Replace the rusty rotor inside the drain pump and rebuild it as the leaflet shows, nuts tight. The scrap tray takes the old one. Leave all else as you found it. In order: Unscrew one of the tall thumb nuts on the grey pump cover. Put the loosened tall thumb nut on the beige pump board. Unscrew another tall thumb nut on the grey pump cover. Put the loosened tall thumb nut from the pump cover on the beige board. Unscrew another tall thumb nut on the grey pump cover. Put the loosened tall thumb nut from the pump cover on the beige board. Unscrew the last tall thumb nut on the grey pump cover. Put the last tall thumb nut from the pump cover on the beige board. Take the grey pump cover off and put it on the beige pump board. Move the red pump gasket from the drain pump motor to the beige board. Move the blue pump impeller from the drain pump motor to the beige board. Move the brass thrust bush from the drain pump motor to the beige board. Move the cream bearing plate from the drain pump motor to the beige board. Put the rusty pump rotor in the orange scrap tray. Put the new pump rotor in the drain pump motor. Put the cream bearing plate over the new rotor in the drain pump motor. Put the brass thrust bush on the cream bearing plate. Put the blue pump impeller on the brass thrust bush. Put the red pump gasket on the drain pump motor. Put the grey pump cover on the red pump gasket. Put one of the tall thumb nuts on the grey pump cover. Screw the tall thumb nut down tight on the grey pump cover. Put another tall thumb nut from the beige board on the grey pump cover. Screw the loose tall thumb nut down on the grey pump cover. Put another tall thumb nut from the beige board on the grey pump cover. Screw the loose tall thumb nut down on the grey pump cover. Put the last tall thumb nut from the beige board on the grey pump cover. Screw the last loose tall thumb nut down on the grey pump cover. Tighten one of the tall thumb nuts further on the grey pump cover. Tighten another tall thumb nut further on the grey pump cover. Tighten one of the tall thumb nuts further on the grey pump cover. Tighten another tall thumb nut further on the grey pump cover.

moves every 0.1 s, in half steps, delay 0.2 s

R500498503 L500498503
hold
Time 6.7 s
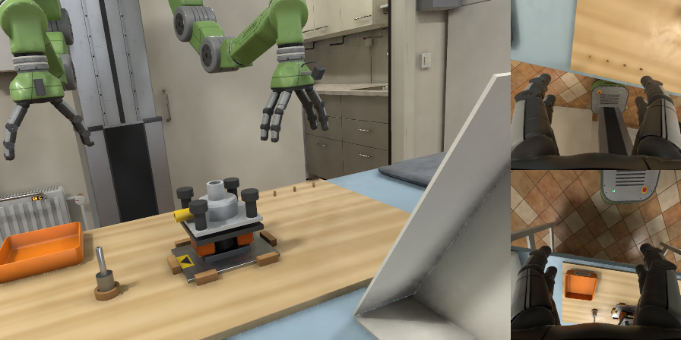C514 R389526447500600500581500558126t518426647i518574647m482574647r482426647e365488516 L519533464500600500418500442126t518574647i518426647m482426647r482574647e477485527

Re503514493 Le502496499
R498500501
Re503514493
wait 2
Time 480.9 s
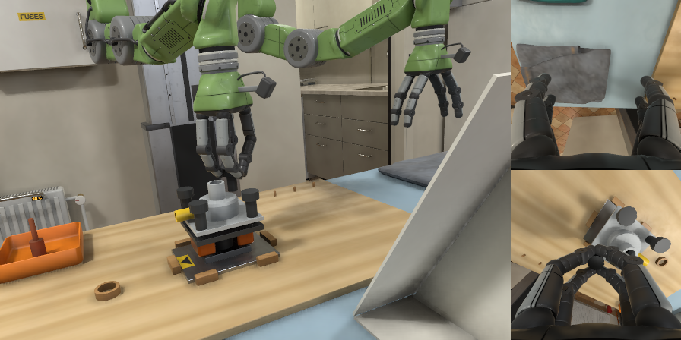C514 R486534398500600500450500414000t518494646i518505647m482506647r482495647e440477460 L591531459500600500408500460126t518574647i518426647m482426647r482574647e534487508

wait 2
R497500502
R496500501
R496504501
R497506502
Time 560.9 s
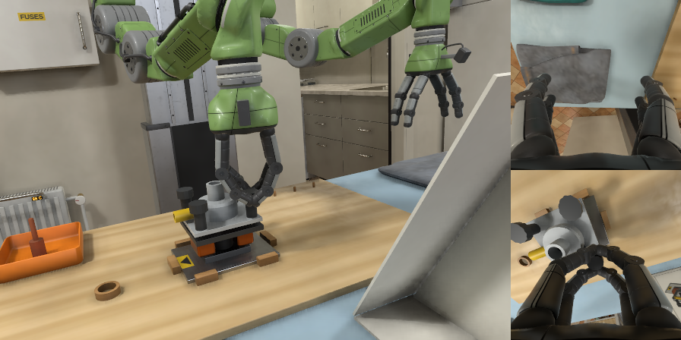C514 R493540380499600500599501486000t519497646i518506646m482506646r482497645e450487444 L591531459500600500408500460126t518574647i518426647m482426647r482574647e534487509

R497500502500606500500
R497498502499572498500
R497498502499530498500
R497498502500506500500t499532476i500456463m500456463r500541465
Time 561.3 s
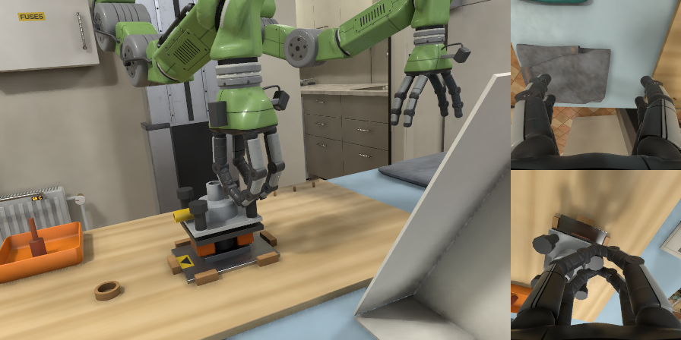C514 R493540380500600500565500424000t519497646i518506646m482506646r482497645e450489443 L591531459500600500408500460126t518574647i518426647m482426647r482574647e534487509

Rt499527482i500462472m500462472r500535474
R498498501500498500500t499525484i500465475m500465475r500532477
R498498501500492500500t499519488i500471481m500471481r500526483
R498498504500484500500t499505496i500488493m500488493r500509495
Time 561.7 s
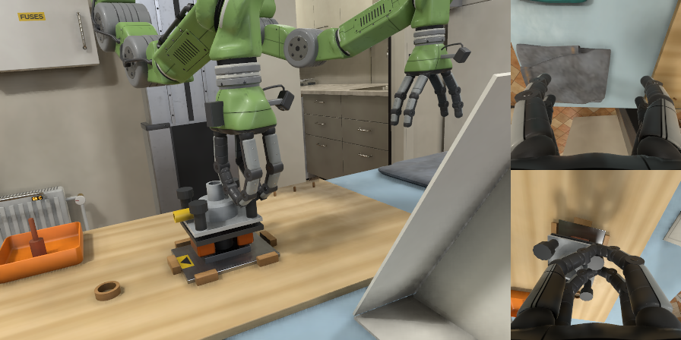C514 R493540380500600500564501423000t519497646i518506646m482506646r482497645e450489443 L590531459500600500408500460126t518574647i518426647m482426647r482574647e534487509

R498494504500452500500t499492500i500504500m500504500r500493501
R498490501500416500500t500491501i500507501m500507501r500490502
R497488502500400500500i500507501m500506501
R497488502500396500500t500496501
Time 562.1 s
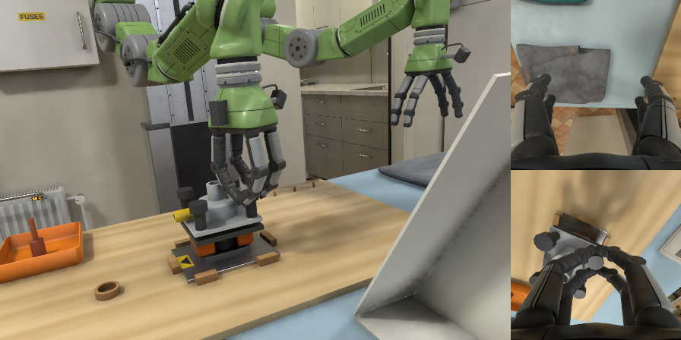C514 R493539380499600500587501450002t518491646i518508646m482509646r482492646e450488443 L591531459500600500408500460126t518574647i518426647m482426647r482574647e534487509

R497492502500394500500m500502500
R498496501500394500500
R498502501500394500500
R498506501500394500500
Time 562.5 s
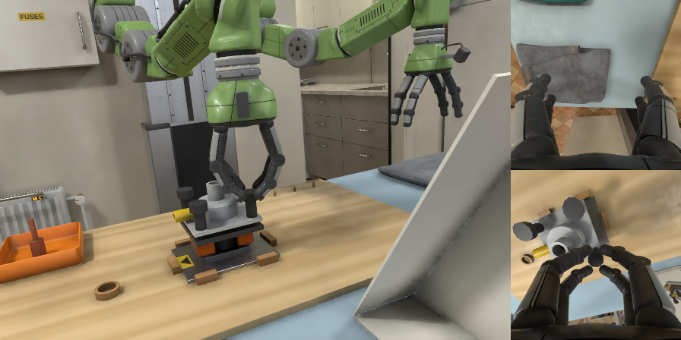C514 R493538380500600500593501537010t518487647i518513647m482513647r482487647e450486444 L590531459500600500408500460126t518574647i518426647m482426647r482574647e534487509

R498510501500392500500
R497510502500396500500
R497506502500430500500
R497500502500472500500
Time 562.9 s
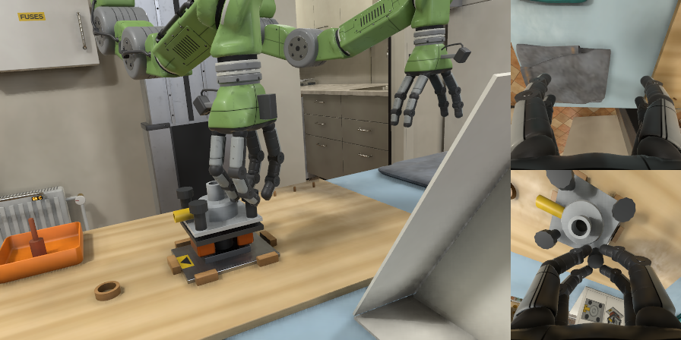C514 R493540380500600500547500588010t518487647i518513647m482513647r482487647e449485444 L591531459500600500408500460126t518574647i518426647m482426647r482574647e534487509

hold
R498498501
Rt500502500i500498500m500498500r500502500
Rt500506500i500495500m500495500r500506500
Rm500495500
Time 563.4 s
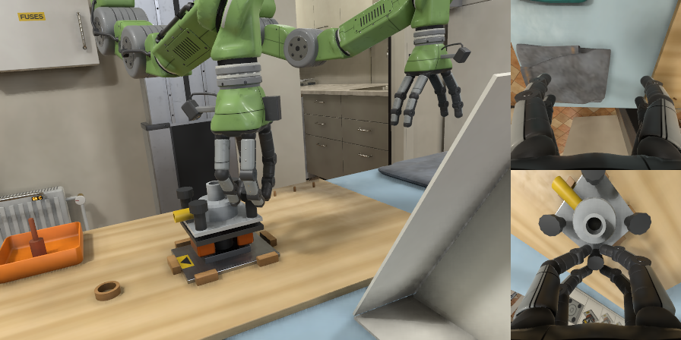C514 R493540380500600500535500594010t518487647i518513647m482513647r482487647e449485444 L591531459500600500408500460126t518574647i518426647m482426647r482574647e534487509

Rt500506500i500495500m500494500r500506500
R497498502500502500500t500501500i500495500m500494500r500505500
R497498502500518500500t500505498i500495498m500495498r500506498
R497498502500540500500t500515492i500480490m500480489r500521489
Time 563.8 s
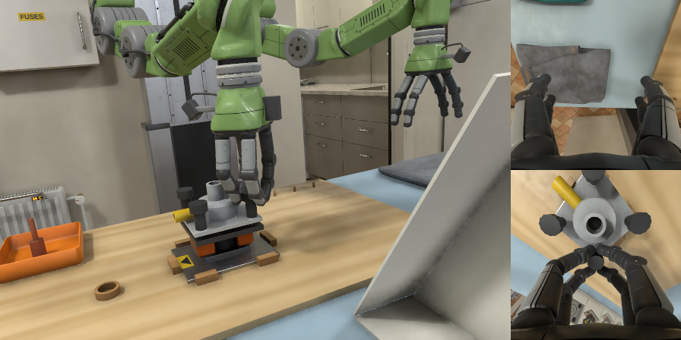C514 R493540380499600500536500593000t518493647i518508647m482507647r482493647e449485444 L590531459500600500408500460126t518574647i518426647m482426647r482574647e534487509

R498498501499570498500t500521489i500473484m500472483r500528483
R498498501499596498500t500523486i500470480m500469479r500532479
R497498502500608500500t500526484i500466476m500465475r500535475
R498498501500614500500t500528482i500465474m500463473r500536473
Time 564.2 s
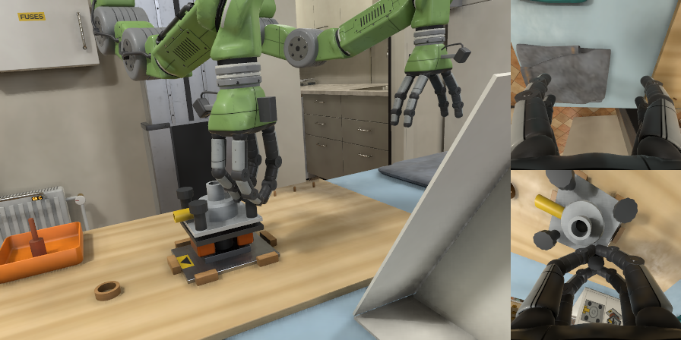C514 R493540380500600500577500564000t519495646i518505646m482506646r482496646e449486444 L591531459500600500408500460126t518574647i518426647m482426647r482574647e534487509

R498498501500614500500t500530479i500461469m500459468r500540468
R497498502500614500500t500533476i500458464m500456463r500542463
R497500502500612500500t500534475i500457462m500455461r500544461
R498500501499610498500
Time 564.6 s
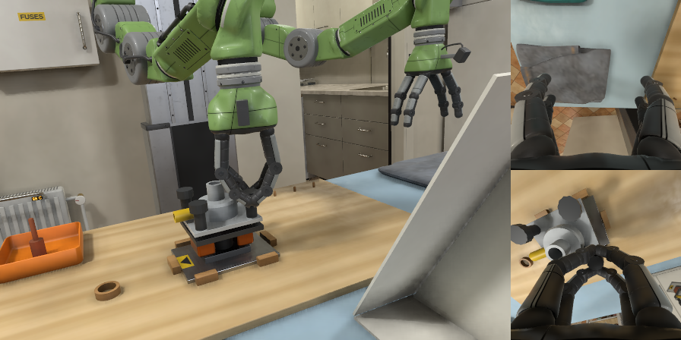C514 R493540380499600500599501484000t519496646i518505645m482505646r482496646e450488443 L591531459500600500408500460126t518574647i518426647m482426647r482574647e534487509

R497498502499576498500
R497498502500530500500
Rt499530479i500460469m500459467r500540468
Rt499526483i500465475m500463474r500535474
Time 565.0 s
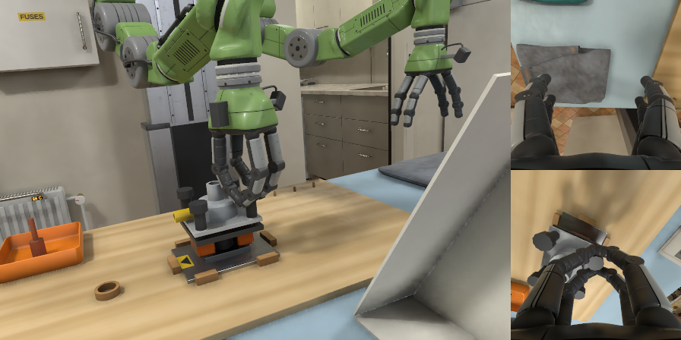C514 R493540380499600500575501434000t519496646i518505645m482505646r482497645e450489443 L590530459500600500408500460126t518574647i518426647m482426647r482574647e534487509

Rt500528481i500463472m500461471r500537471
Rt500522486i500470479m500468478r500530478
Rt500506495i500489493m500488492r500510493
Rt500491500i500508500m500507500r500491500
Rt500489501i500512501m500511501r500487501
hold
Ri500508502
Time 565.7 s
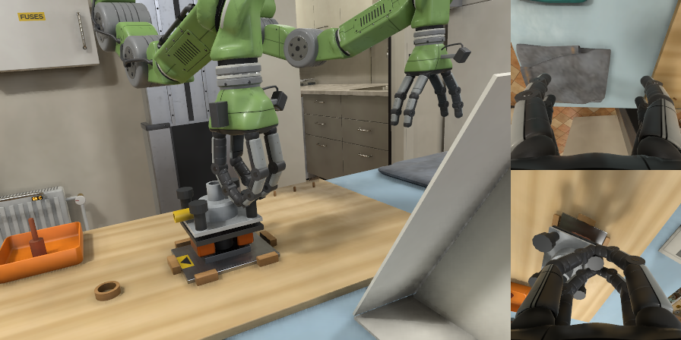C514 R493540380499600500576501435000t519491645i518506644m482508645r482493645e450489443 L591531459500600500408500460126t518574647i518426647m482426647r482574647e534487509

Rt500498500
R494500502
R493498500
R493496500
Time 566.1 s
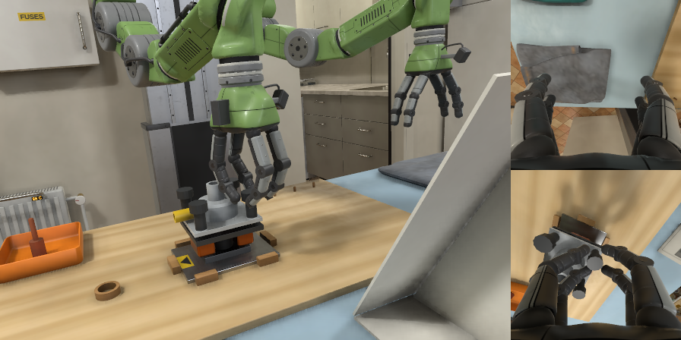C514 R494539380499600500576501434017t519484647i518516647m482516647r482485646e450489443 L591531460500600500408500460126t518574647i518426647m482426647r482574647e534487509

R494490499
R494482499
R494472499
R497464502
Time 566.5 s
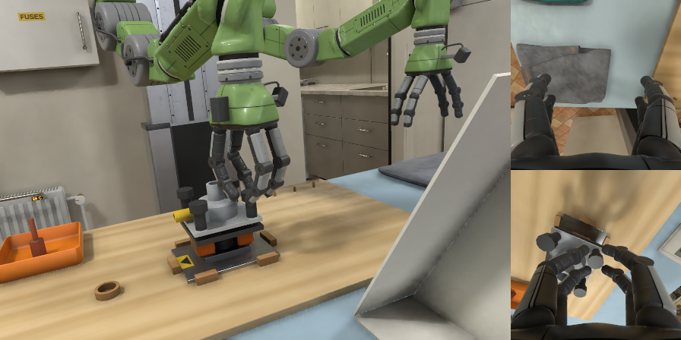C514 R493537380499600500575501434017t519484646i518517647m482516647r482484646e450488443 L591531459500600500408500460126t518574647i518426647m482426647r482574647e534487509

R491466501500484500500
R487474499502462499500
R481484494502442499500
R475492489500426500500
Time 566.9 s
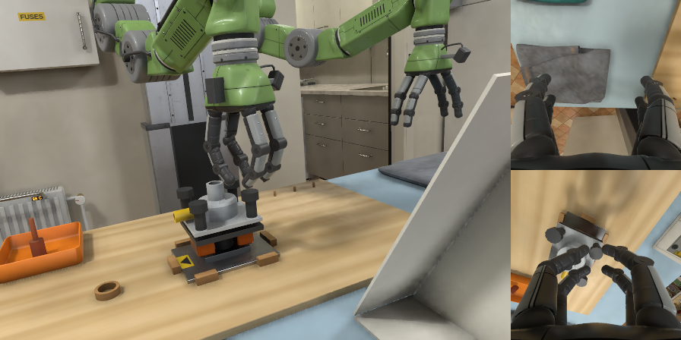C514 R492531380499600500581500442017t519484646i518517647m482516647r482483646e449486442 L590530459500600500408500460126t518574647i518426647m482426647r482574647e534487509

R469498488500412500500
R467498489500404500500
R465498488500400500500
R465498488500400500500
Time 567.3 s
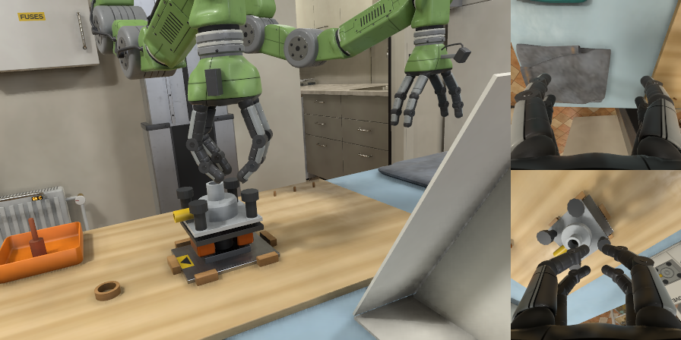C514 R487530377500600500600500497017t519484646i518517647m482516647r482483646e447484442 L591531459500600500408500460126t518574647i518426647m482426647r482574647e534487509

R467498489500404500500
R471500491500412500500
R474502491498422501500
R478504493498434501500
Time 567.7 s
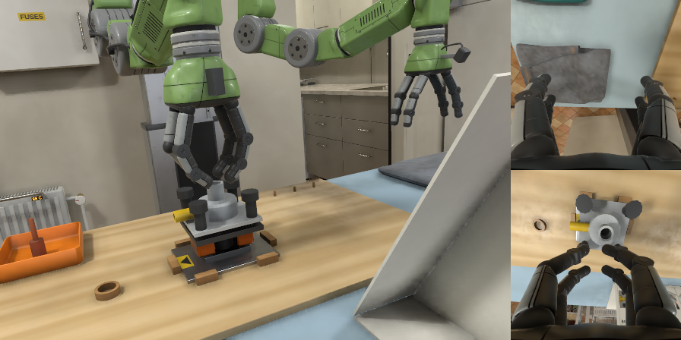C514 R480530375500600500576500565017t519484646i518517647m482516647r482483646e443482441 L590530459500600500408500460126t518574647i518426647m482426647r482574647e534487509

R485516496500452500500
R489528498500470500500
R492532499500484500500
R496528501
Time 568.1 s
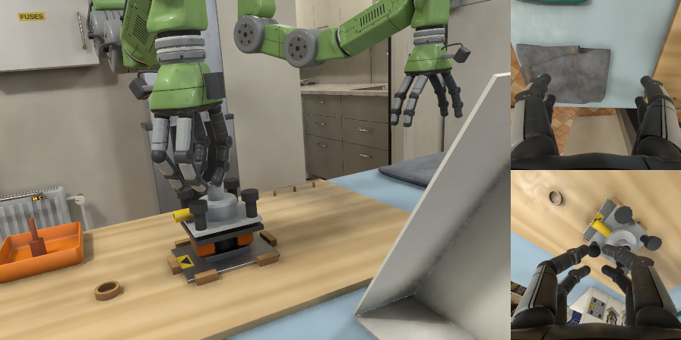C514 R476533373500600500540500592017t519484646i518517647m482516647r482483646e442483441 L590530459500600500408500460126t518574647i518426647m482426647r482574647e534487509

R497520502
R497514502
R498510501
R500504503
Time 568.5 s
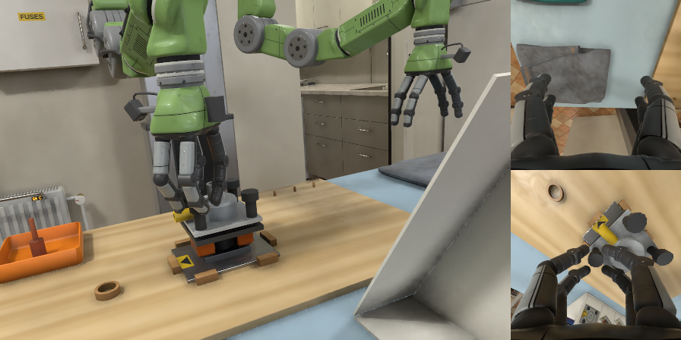C514 R475538373500600500536500593017t519484646i518517647m482516647r482483646e441485442 L590531459500600500408500460126t518574647i518426647m482426647r482574647e534487509

R500500503
hold
hold
Rt500501500i500498500m500498500r500501500
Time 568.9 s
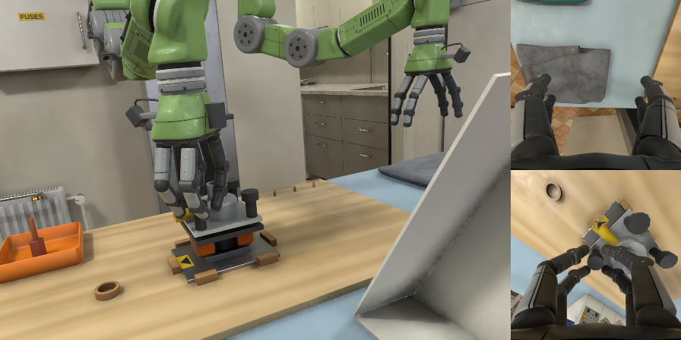C514 R475540373500600500536500593017t519484646i518517647m482516647r482483646e441485442 L590531459500600500408500460126t518574647i518426647m482426647r482574647e534487509

Rt500505500i500495500m500495500r500505500
hold
Rt500505500i500495500m500495500r500505500
Rt500505500i500495500m500494500r500505500
Rt500505500i500495500r500505500
Rt500505500i500495500m500494500r500505500
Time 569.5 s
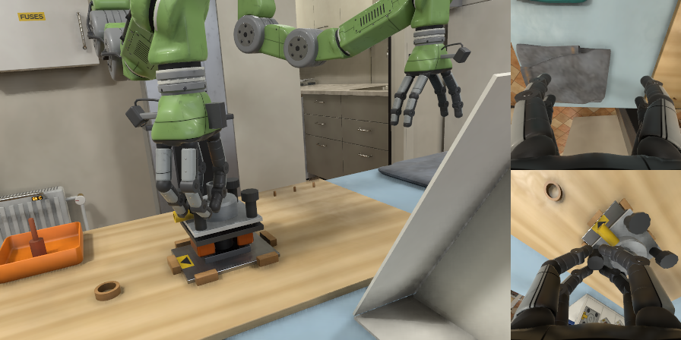C514 R475540373500600500536500593005t519490646i518511647m482511647r482489647e441485442 L590531459500600500408500460126t518574647i518426647m482426647r482574647e534487509

Rt500504500i500495500m500495500r500505500
Rt500504498i500493497m500493497r500506497
Rt500518490i500473484m500473484r500526485
Rt500530480i500458468m500458468r500541469
Rt500534475i500454460m500454459r500546461
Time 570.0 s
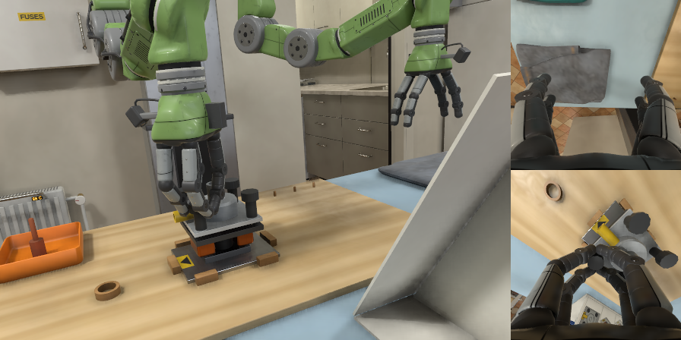C514 R475540373500600500536500593000t519496646i518505646m482504646r482495645e441485442 L590531459500600500408500460126t518574647i518426647m482426647r482574647e534487509

Rm500455460
R498498501500518500500
R498498501500540500500r500544462
R497498502500568500500t499531477i500456463m500456462r500543464
R497498502500594500500t499527483i500462472m500462471r500537473
R497498502498606501500t500525484i500463474m500463473r500536475
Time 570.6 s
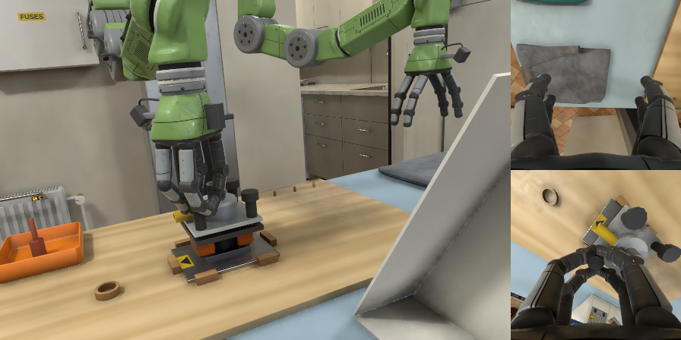C514 R475540373500600500555500583000t519496645i518505646m482504646r482495645e441486441 L590530459500600500408500460126t518574647i518426647m482426647r482574647e534487509

R497498502500608500500t500528481i500459469m500460468r500539470
R498498501499608498500t500531477i500456463m500456462r500542464
R497500502500610500500t500533476i500455460m500455460r500544462
R497500502500610500500i500457461
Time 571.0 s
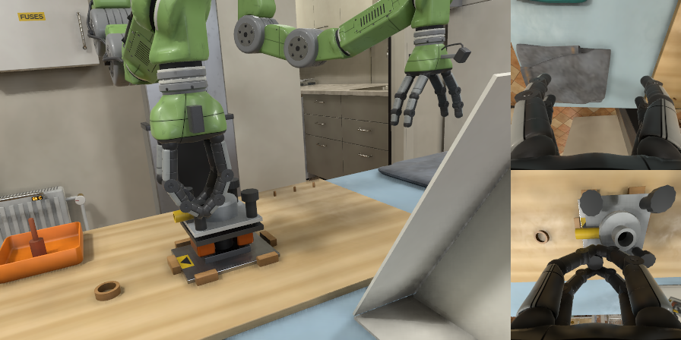C514 R476540373500600500598500519000t519496645i518505646m482504646r482495645e441488441 L591531459500600500408500460126t518574647i518426647m482426647r482574647e534487509

R497500502500608500500r500542464
R497500502500608500500
R500500503500606500500t499530477
R498498501500572500500
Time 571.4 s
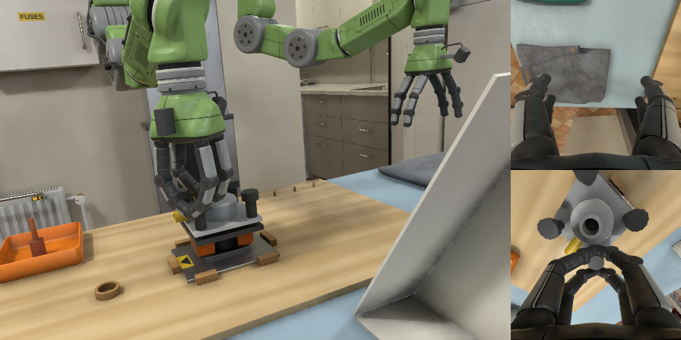C514 R475540373500600500580500440000t520498644i518504645m482504646r482498644e442490441 L590530459500600500408500460126t518574647i518426647m482426647r482574647e534487509

R497500502500528500500i500456461
R498498504t498529479i500457463m500456462r500540467
Rt498525483i500462471m500461470r500534475
Rm500460469
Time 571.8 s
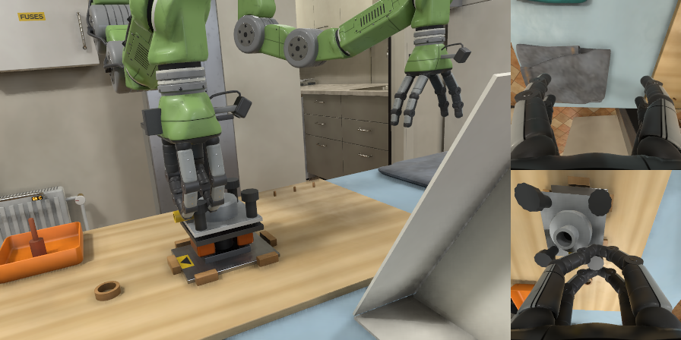C514 R476540373499600500548501412000t520498645i518505646m482505647r482498644e442491441 L590531459500600500408500460126t518574647i518426647m482426647r482574647e534487509

Rt499528480i500457465m500456463r500538470
Rt499526482i500459468m500458466r500536473
Rt499514491i500473482m500472481r500522486
Rt499496499i500497496m500497495r500498499
Rt499487502i500510500m500510499r500486503
Rt499488502r500486503
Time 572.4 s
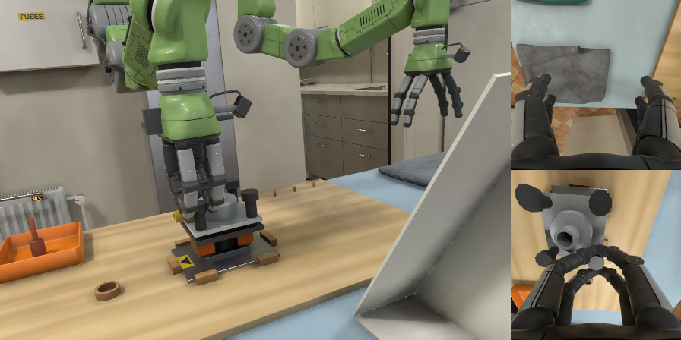C514 R476540373499600500548501412000t519495645i518506646m482507647r482498644e442491441 L590531459500600500408500460126t518574647i518426647m482426647r482574647e534487509

Ri500510501r500488503
Ri500505501
hold
R500500503
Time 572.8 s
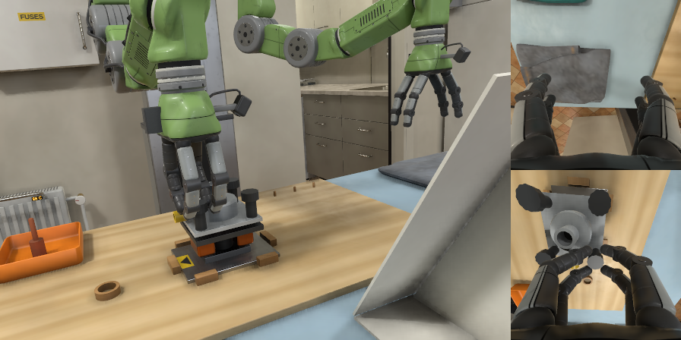C514 R476539372500600500548500412013t518487645i518516646m482516646r482484646e442491441 L590530459500600500408500460126t518574647i518426647m482426647r482574647e534487509

R500496503
R498488504t501496501
R497480502
R498470501499492498500t500499500
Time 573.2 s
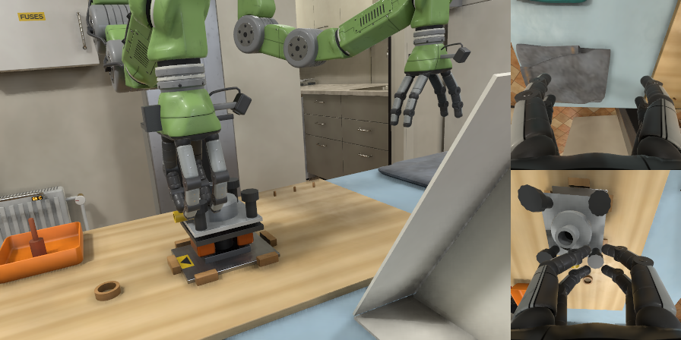C514 R476538373500600501548501412017t518484646i518516647m482516647r482484646e442490441 L590531459500600500408500460126t518574647i518426647m482426647r482574647e534487509

R498462501500470500500
R497466502500462500500
R498480501500476500500
hold
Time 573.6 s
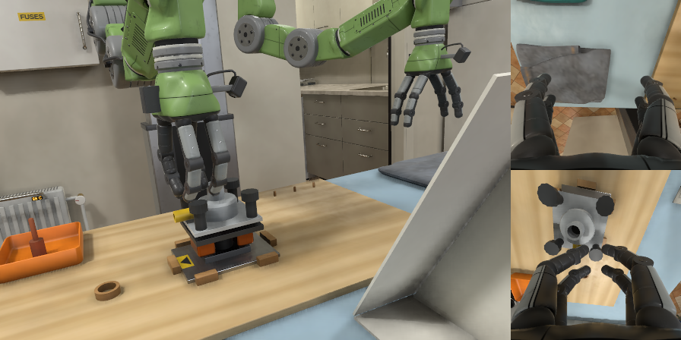C514 R476531373500600500563500422017t518483646i518516647m482516647r482484646e442488440 L590530459500600500408500460126t518574647i518426647m482426647r482574647e534487509

hold
hold
R496488522500474500500t500496500i500505500m500505500r500495500
R494478546500442500500t500490500i500510500m500511500r500490500
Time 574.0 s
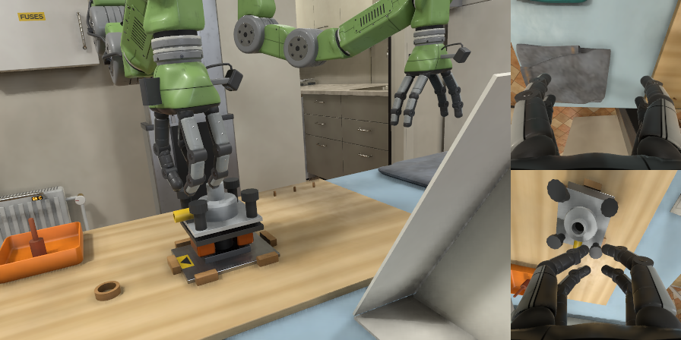C514 R476531373500600500565500424017t518483646i518516647m482516647r482484646e442487440 L590531459500600500408500460126t518574647i518426647m482426647r482574647e534487509

R491470567500420500500t500485500i500515500m500516500r500485500
R494464578500406500500t500483500i500518500m500518500r500482500
R494464578501406502500t500482500i500519500m500519500r500481500
R494468571501414502500t500482500i500519500m500519500r500481500
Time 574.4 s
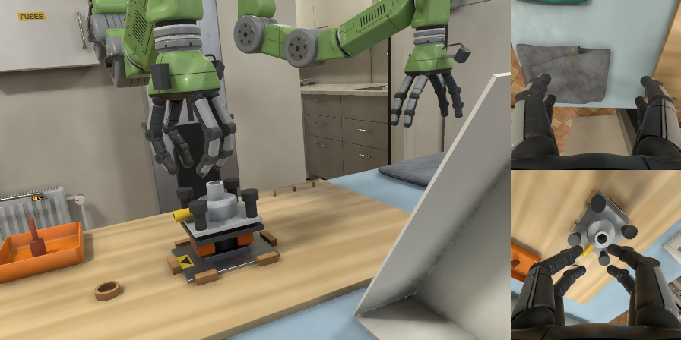C514 R474524387500600499598500479051t518466647i518533647m482533647r482467647e439488450 L590530459500600500408500460126t518574647i518426647m482426647r482574647e534487509

R494474558503426500500t500482500i500519500m500519500r500481500
R496480547504440502500t500482500i500519500m500519500r500481500
R497486534504456502500t500482500i500519500m500519500r500481500
R497490524501470502500t500484500i500519499m500519499r500481499
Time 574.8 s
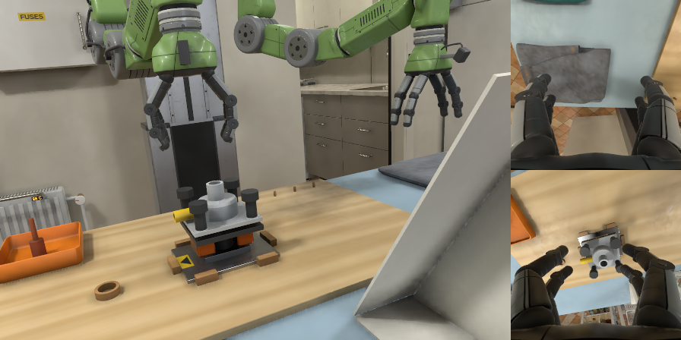C514 R474519398500600499596500527091t518446647i518553647m482553647r482447647e436483460 L590530459500600500408500460126t518574647i518426647m482426647r482574647e534487508

R498494514500484500500t500489500i500515499m500515499r500485499
R496496505t500493500
Rt500494500r500496500
Rt500497499i500501500e497466502
